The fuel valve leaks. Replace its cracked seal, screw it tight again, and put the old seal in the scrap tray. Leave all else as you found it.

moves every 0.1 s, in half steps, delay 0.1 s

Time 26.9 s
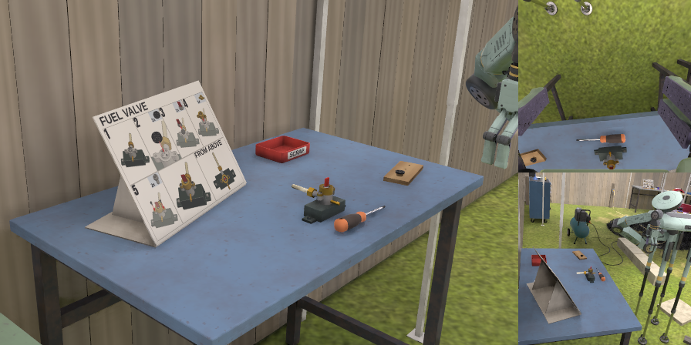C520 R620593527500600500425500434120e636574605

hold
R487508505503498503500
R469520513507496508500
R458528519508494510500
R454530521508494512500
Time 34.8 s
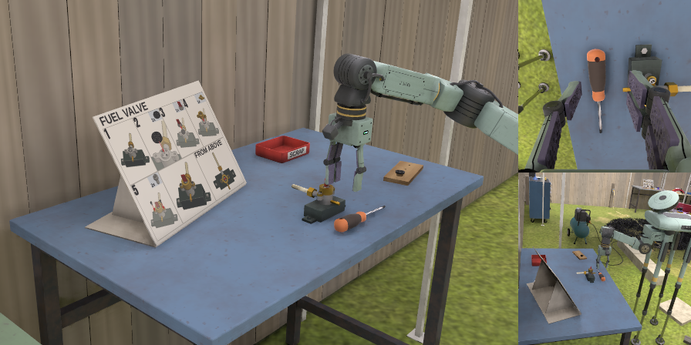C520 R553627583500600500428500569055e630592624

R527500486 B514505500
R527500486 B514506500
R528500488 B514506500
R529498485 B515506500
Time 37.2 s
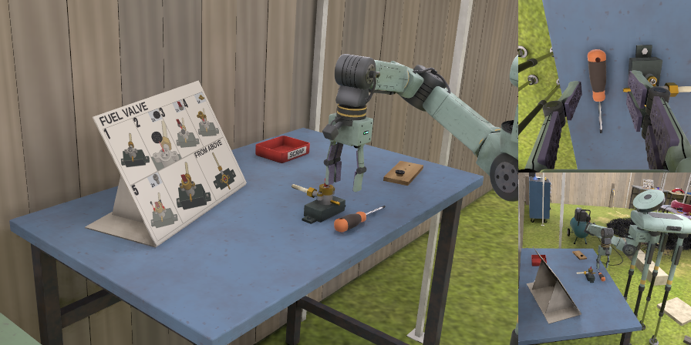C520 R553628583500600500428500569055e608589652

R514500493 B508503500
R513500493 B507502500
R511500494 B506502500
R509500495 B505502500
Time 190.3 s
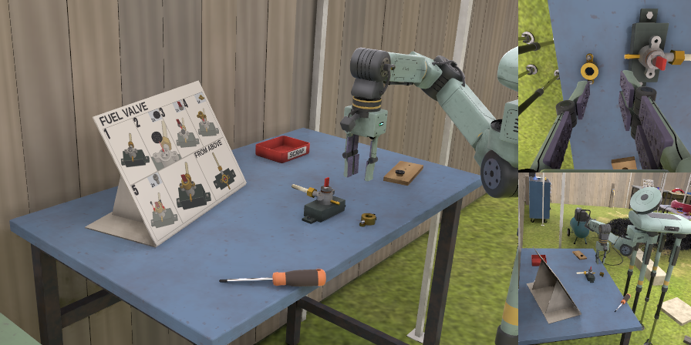C520 R562625595500600500425500566035e621584660

R451494521
R451500519500500502492
R457506517
R463514516502500500497
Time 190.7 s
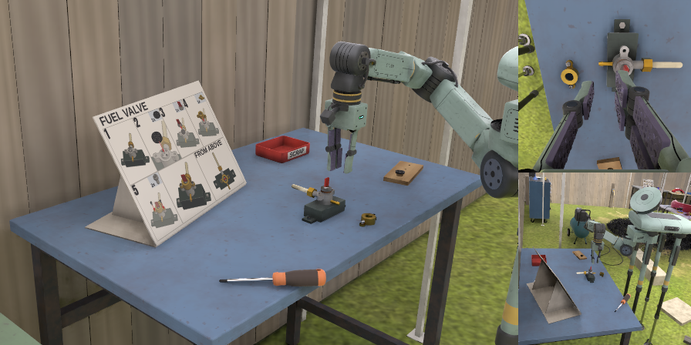C520 R551624599500600500425500566024e616585659

R472516512
R479516509500500502500
R489514504
R495514503
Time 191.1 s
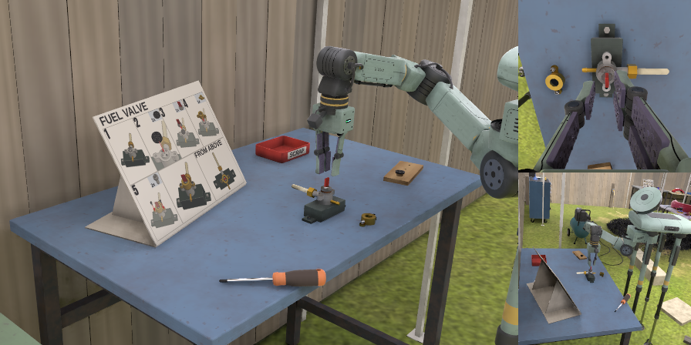C520 R545627602500600500425500566022e613587658

R498508500
hold
hold
R500504500
R500510500500500500496
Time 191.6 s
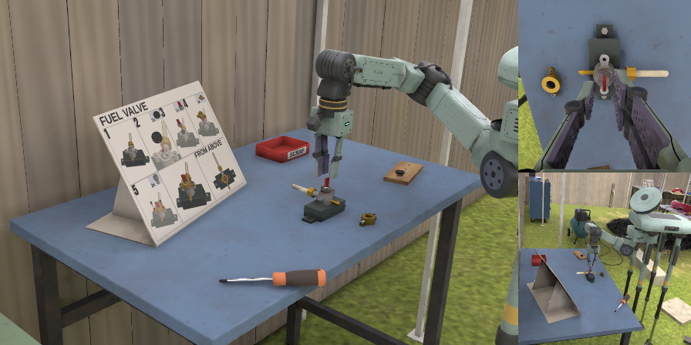C520 R545628602500600500425500566022e613588659

R500514500
R500516498500500500494
R500516498
R500514500
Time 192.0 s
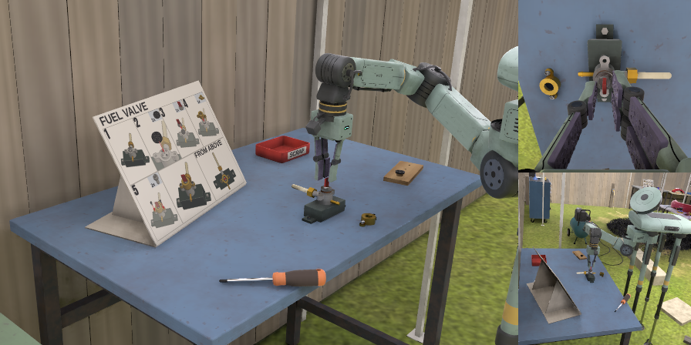C520 R545631602500600500425500566015e612589659

R500512500
R500510500
hold
hold
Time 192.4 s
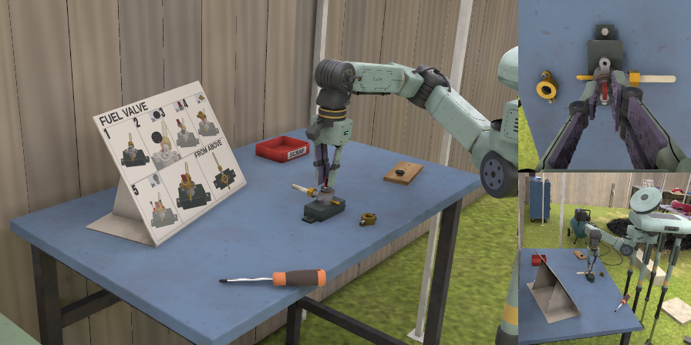C520 R545634602500600500425500566015e612590659

R500500500500500500485
hold
hold
hold
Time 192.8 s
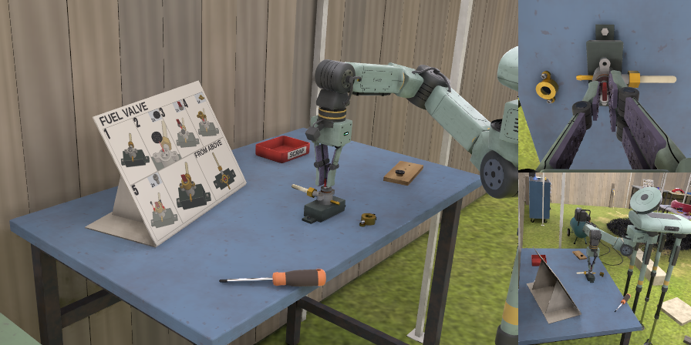C520 R545634602500600500425500566006e612590659

hold
hold
hold
hold
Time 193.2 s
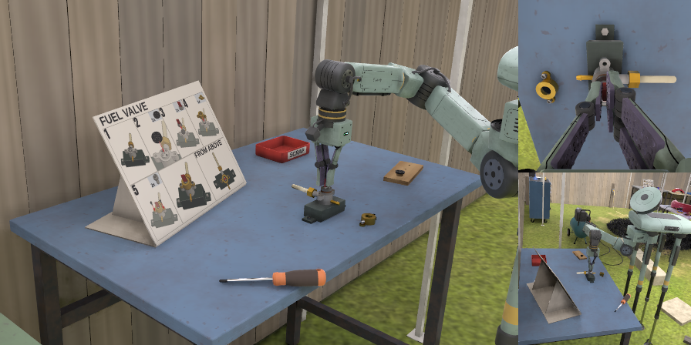C520 R545634602500600500425500566004e612590659

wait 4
R500498500
hold
R500496500
R500496500
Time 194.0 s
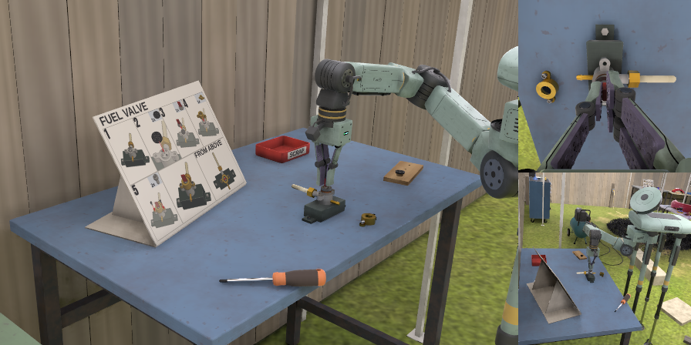C520 R545634602500600500425500566004e612590659

R500494500
R500492500
R500492500
R500492500
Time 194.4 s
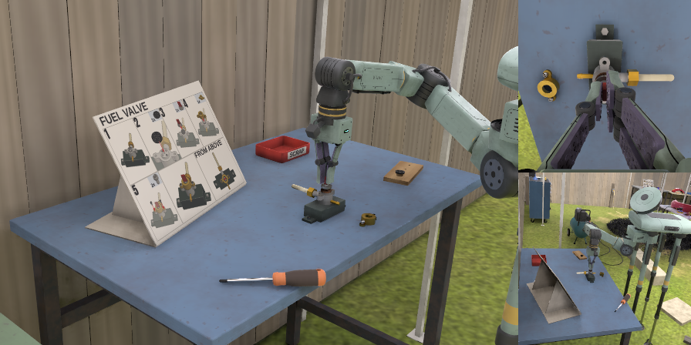C520 R545632602500600500425500566004e612590659

R500490500
R500490500
hold
hold
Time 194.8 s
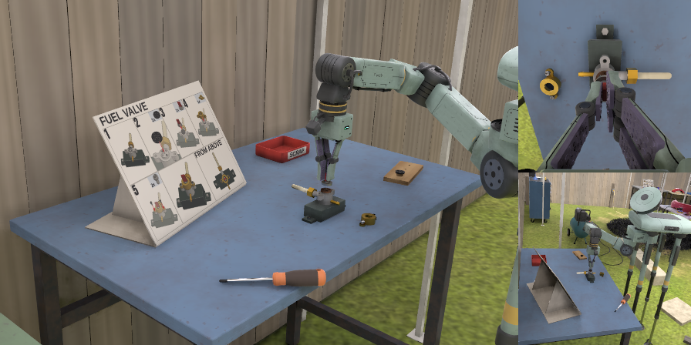C520 R545631602500600500425500566004e613589659

hold
R503498495
R507496492
R508492488
R511492483
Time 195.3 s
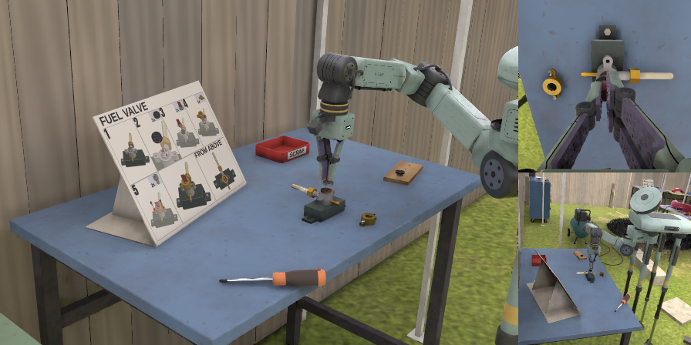C520 R546630601500600500425500566004e613588659

R515494476
R516496470
R517500464
R520504459
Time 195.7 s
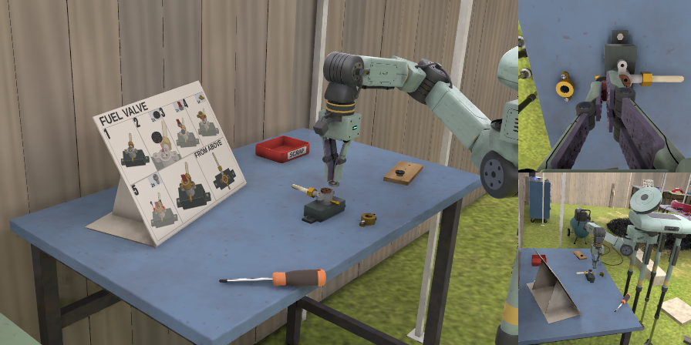C520 R549629595500600500425500566004e612586658

R522512459
R522518459
R518524459
R518530461
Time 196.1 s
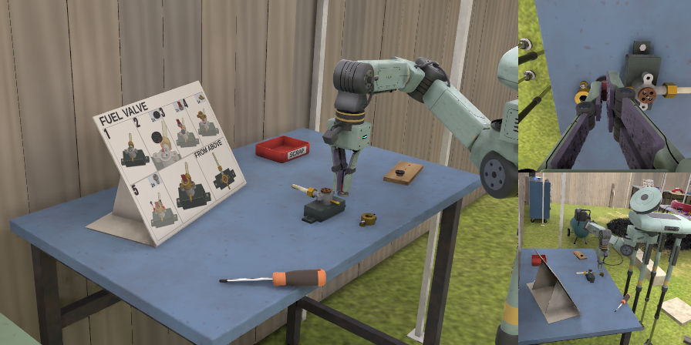C520 R553632586500600500425500566004e609585656

R516538468
R511542475
R508544482
R505542487
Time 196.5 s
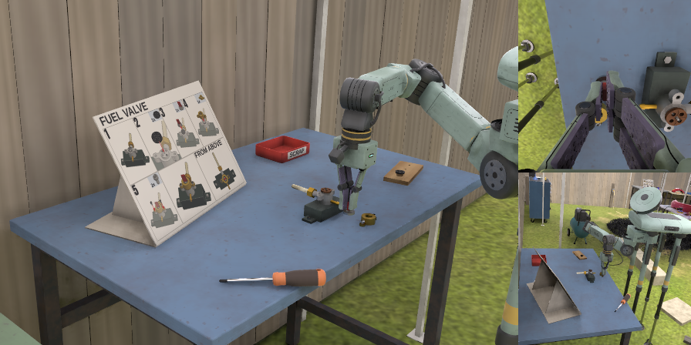C520 R556640579500600500425500566004e606586655

R502538491
R501532496
R500520500
R500510500
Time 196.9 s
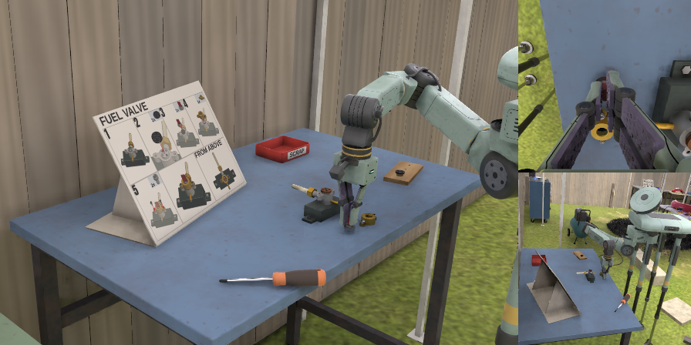C520 R557648578500600500425500566004e604589655

R500506500
R500504500
R500504500
hold
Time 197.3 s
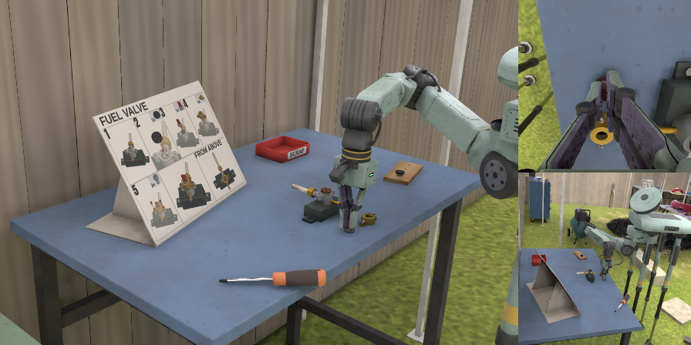C520 R557650578500600500425500566004e604590655

hold
R500500500500500500514
hold
hold
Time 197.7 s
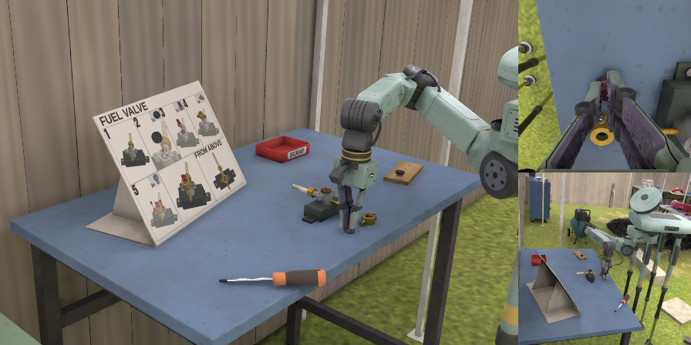C520 R557650578500600500425500566008e604590655

hold
hold
hold
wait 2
R500484500
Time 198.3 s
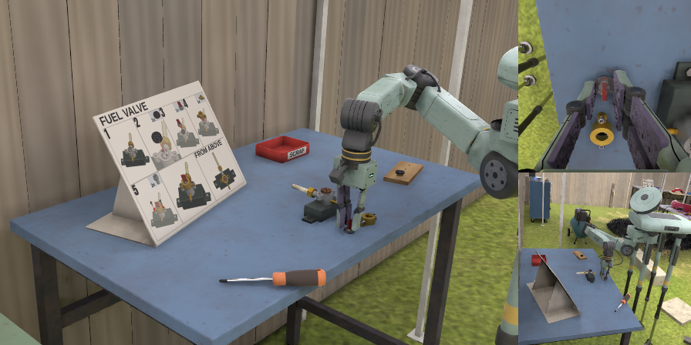C520 R557650578500600500425500566020e604590655

R500468500
R500456502e503490497
R499452504500500500505
R496450509
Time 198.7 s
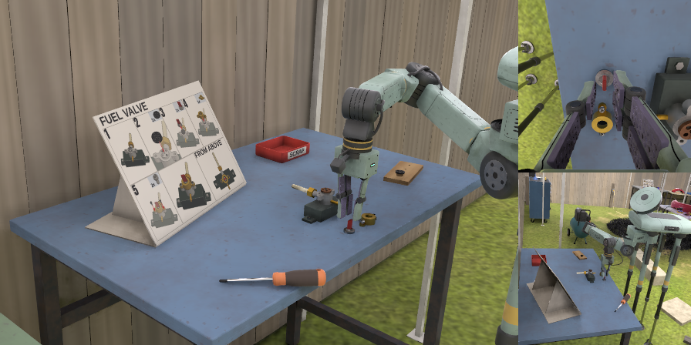C520 R557643578500600500425500566020e604588655

R495452513500500500509
R490458521
R485464528500500498504
R481472537
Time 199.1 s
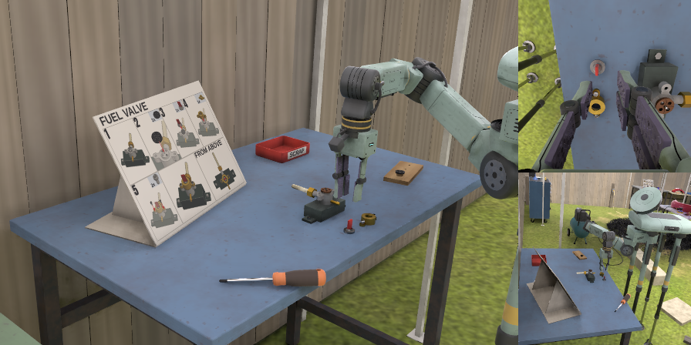C520 R555632582499600499425500566030e607585655

R477482544502500500505
R474492551
R474500551500500500504
R476508550
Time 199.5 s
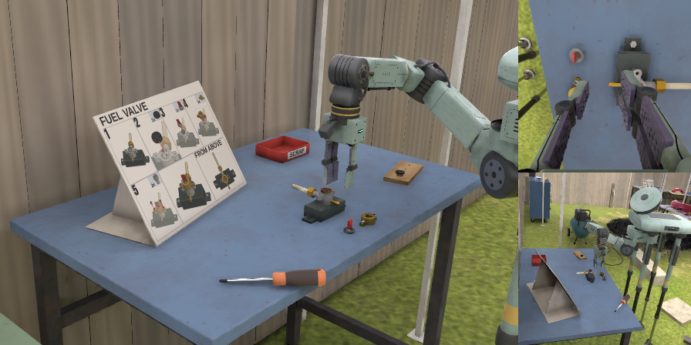C520 R550629592500600500425500566038e610585656

R479516543
R482518532
R487520525
R491518514
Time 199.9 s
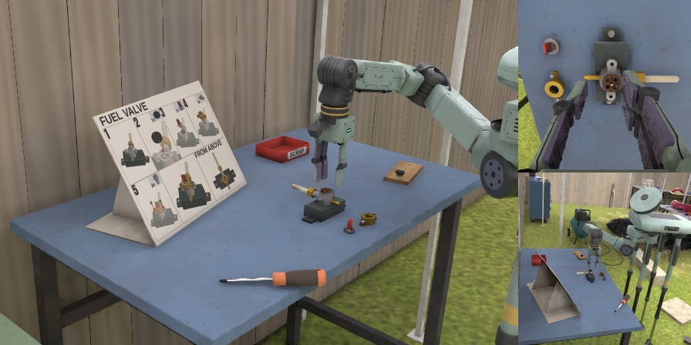C520 R546632600500600499424501566040e612589659

R495514507
R498508502
R500504500
hold
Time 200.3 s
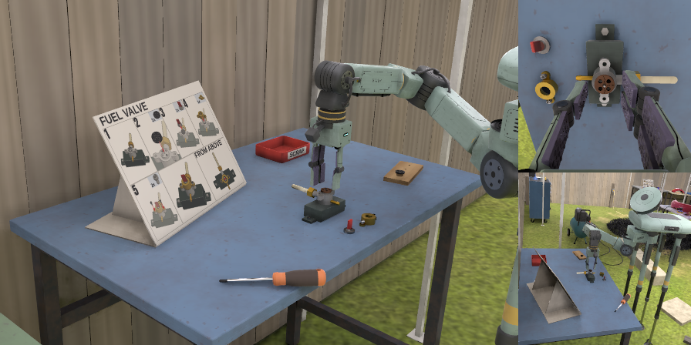C520 R545635602500600500425500566040e612591660

hold
R500502500
R500506500500500500497
R500510502
R502512502500500500495
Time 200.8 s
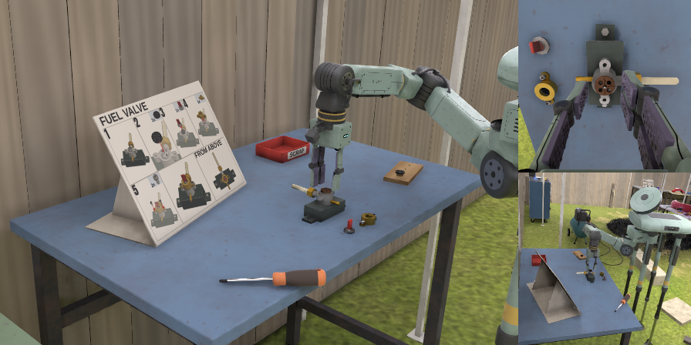C520 R545636602500600500424500566038e612591660

R502512500
R500510500
R500508500
R500504500
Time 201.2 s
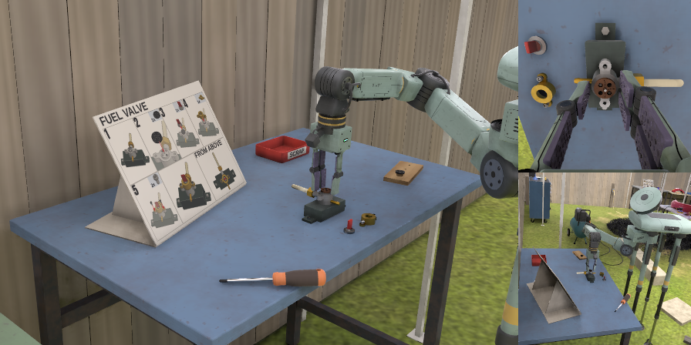C520 R545638602500600500424500566035e613592660

R500502500
R500502500500500500465
hold
hold
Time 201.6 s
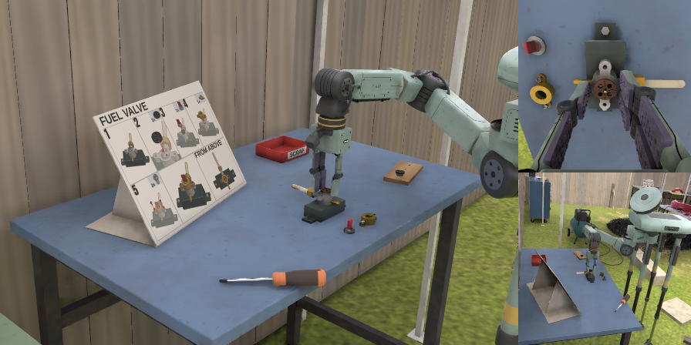C520 R545639602500600500424500566033e613593660

hold
hold
hold
hold
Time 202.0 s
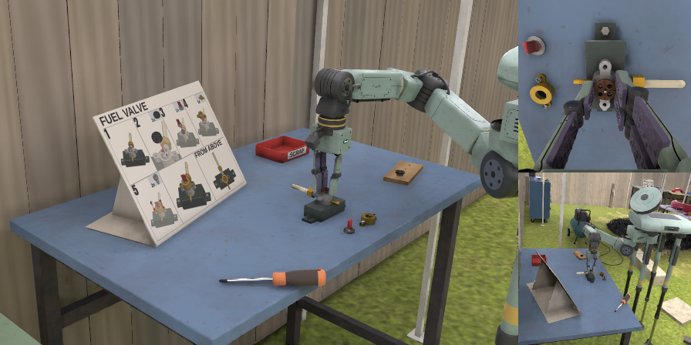C520 R545639602500600500424500566024e613593660

hold
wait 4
R500498500
hold
R500496500
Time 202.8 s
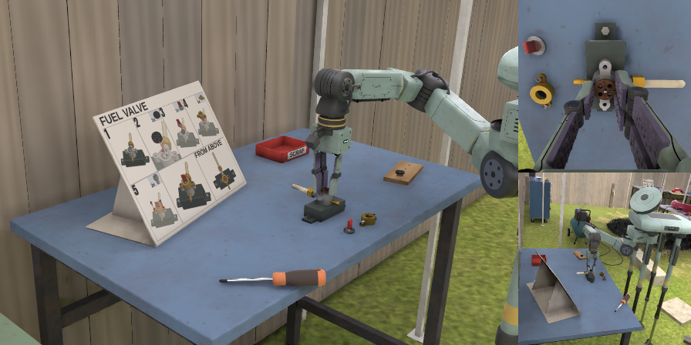C520 R545639602500600500425500566024e613592660

R500494500
R500494500
R500494498
R500492498
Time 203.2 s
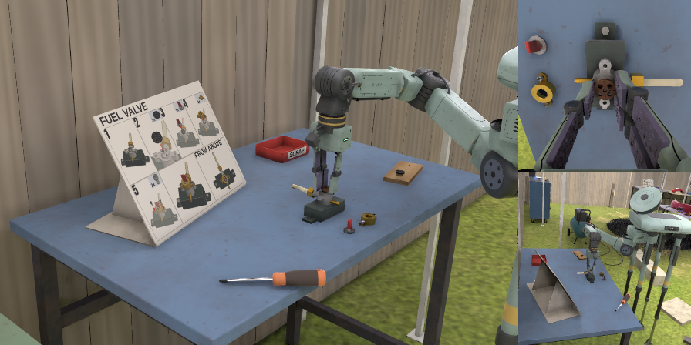C520 R545638602500600500424500566024e613592660

R500490500
R498490500
R498490502
R500490502
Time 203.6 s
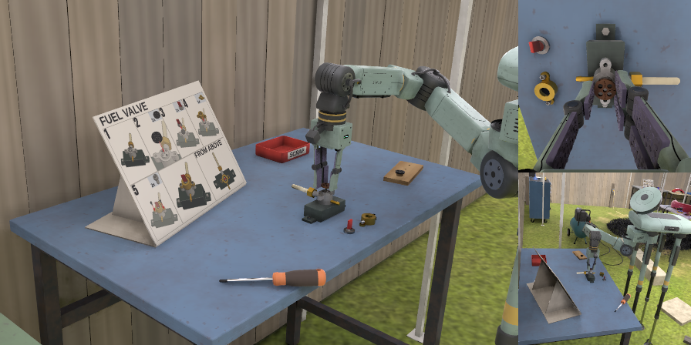C520 R545636602500600500425500566024e612591660

R502490500
R500494500
hold
R500500500
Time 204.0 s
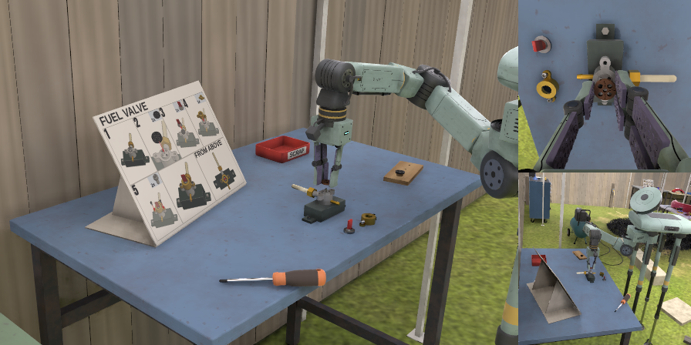C520 R545634602500600500425500566024e613590659

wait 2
R501496504
R504494507
R504492511
R503492516
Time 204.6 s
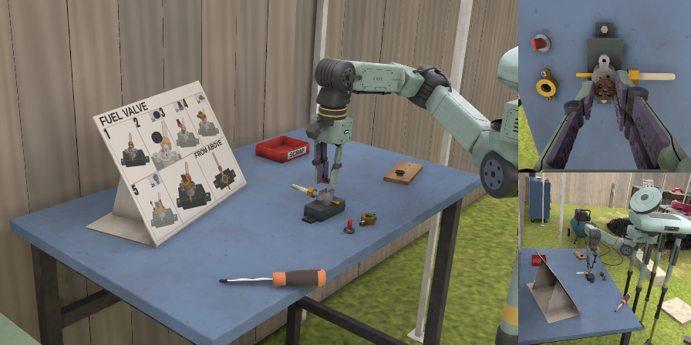C520 R545633603500600500424500566024e613590660

R500490520
R502490526
R501490535
R501490541502500502500
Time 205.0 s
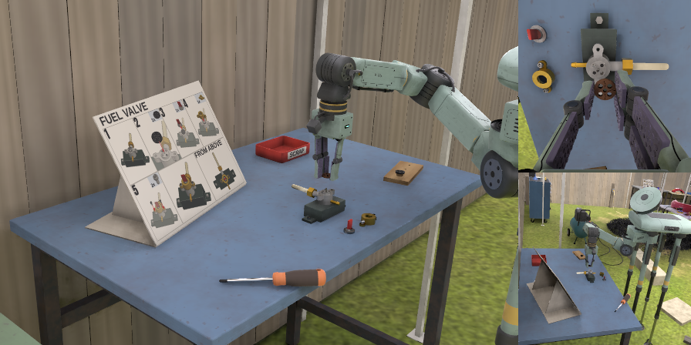C520 R546631607500600500424500566024e616590661

R497488546
R497488552502498502500
R495488560505498503500
R492490567505498503500
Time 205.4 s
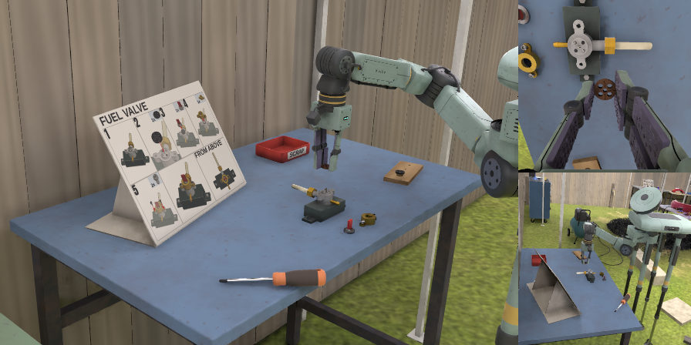C520 R546629617499600501424499565024e621590663

R491492572504498501500e527486502
R490494576505498503500e531478500
R487492583505496503500e525490503
R487492585503496503500
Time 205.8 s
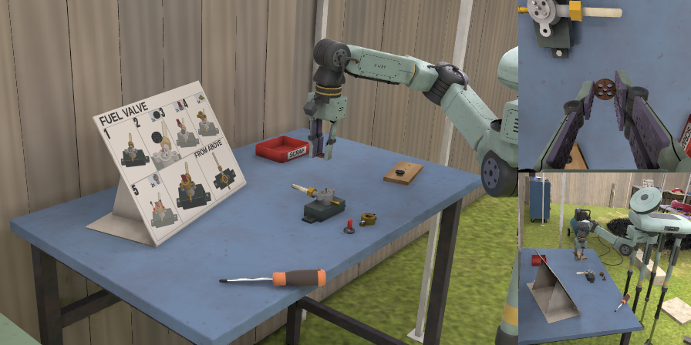C520 R544627633497600504423496564024e627588663

R486496587505498503500
R484498589505498503500
R483498592505498503500
R483500592505498503500
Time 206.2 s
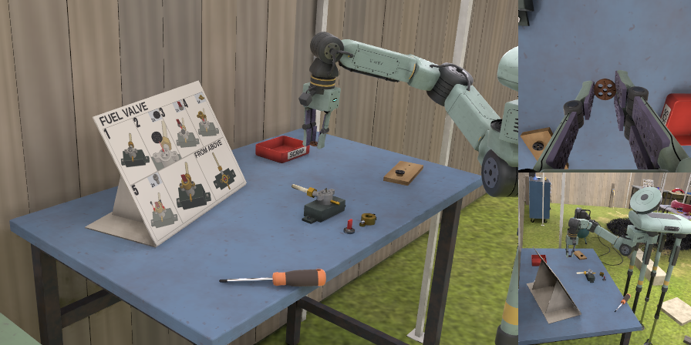C520 R541625652495600506422493562024e629590664

R482504586505496505500
R479506584507496505500
R479506582507498503500
R479508576505498503500
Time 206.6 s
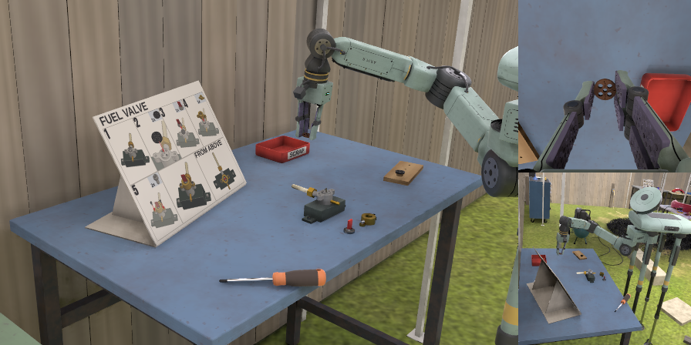C520 R537626672493599508420489560024e628591665

R479512572505496505500
R480514568
R478516562505498503500
R480518558507498505500
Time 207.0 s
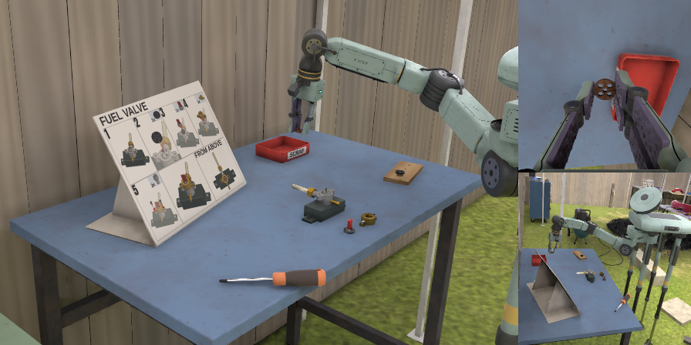C520 R533628688491599511420486558024e624593664

R482518551507496505500
R483520547
R484524538505498503500
R484524532505498503500
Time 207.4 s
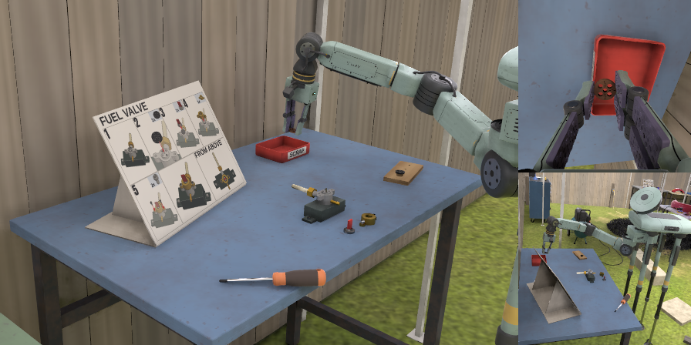C520 R529632700488598513419483555024e619596664

R487522527
R487524525502498502500
R490526519
R491526514
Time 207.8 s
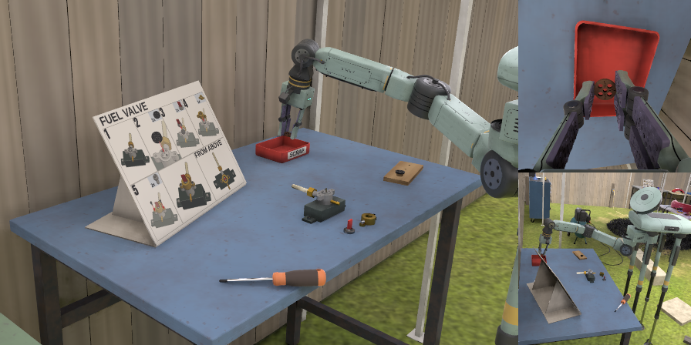C520 R526638707487598515418480554024e616599663

R492524512
R494522511
R494522509
R495522505
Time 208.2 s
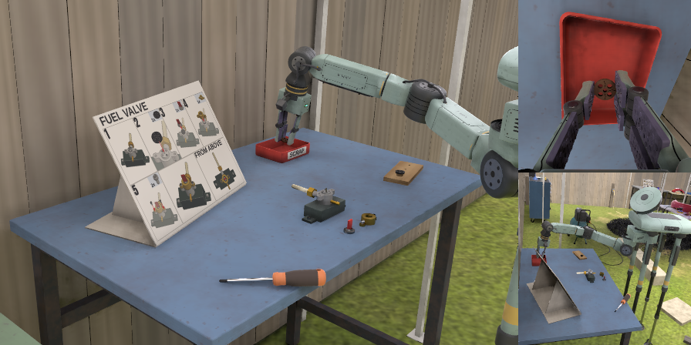C520 R525643710487598516418480554024e614601663

R495520503
R497518503
R498518502
R498516502
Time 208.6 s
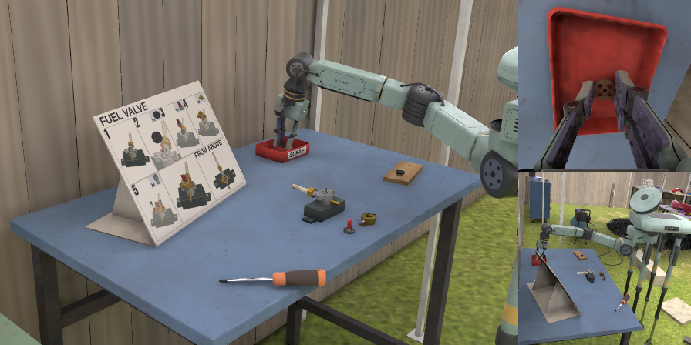C520 R524648711486598516418480554024e613604663

hold
hold
hold
R500502500
R500504500500500500515
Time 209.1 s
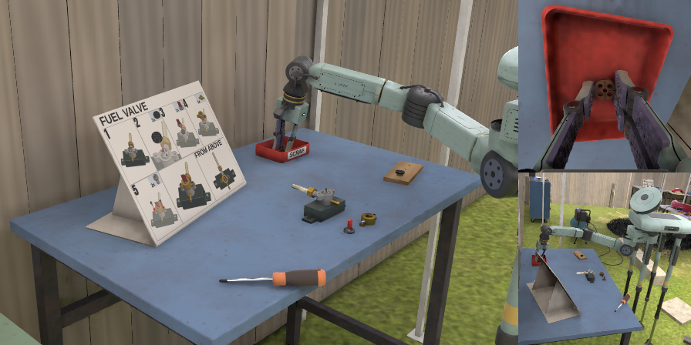C520 R523650711486598516418480554024e613605663

R500504500500500500510
hold
hold
hold
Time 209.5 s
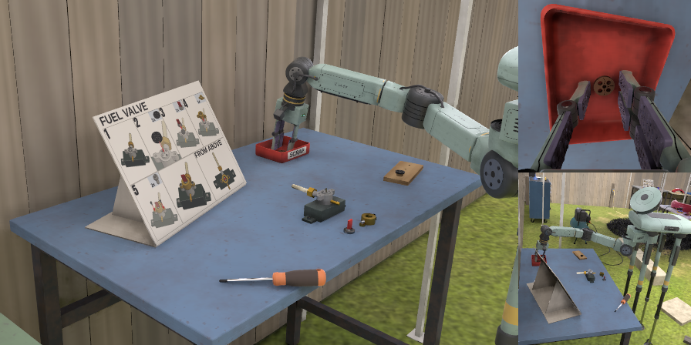C520 R523650711486598516418480554034e613605663

hold
R502490500
R503482497
R503476495
R505474495
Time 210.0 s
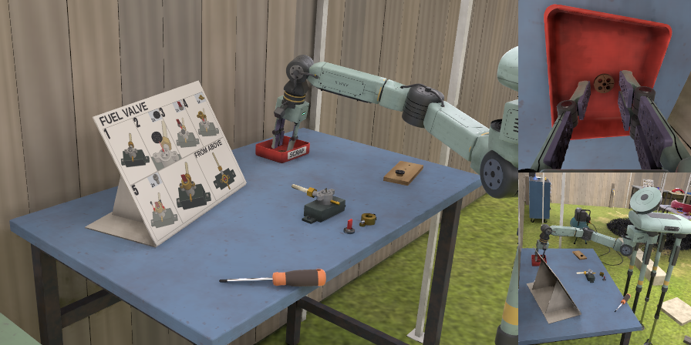C520 R524648711486598516418480554034e613604663

R507470496
R509468496
R513468493
R516470490
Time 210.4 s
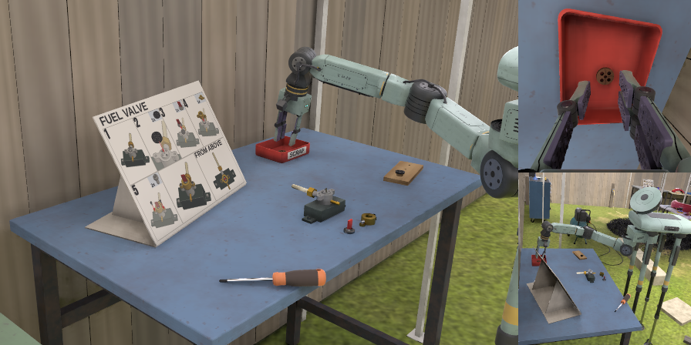C520 R525642710486598516418480553034e614601663

R522470489498496498500
R527470484495492497500
R533472483497490497500
R537476480497490495503
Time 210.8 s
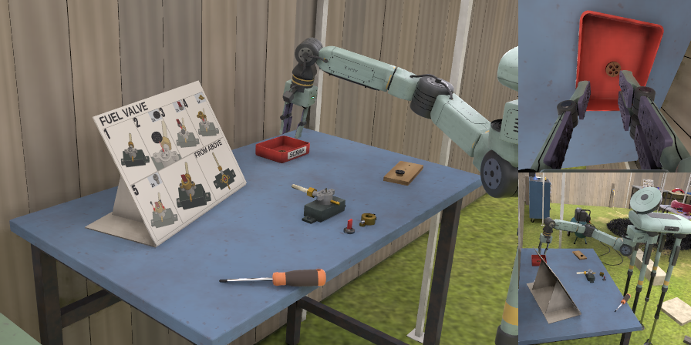C520 R530635707487598514416481551034e619597664

R544478476497490495500
R549480473497488495500
R557484469495488495500
R563486468495490495500
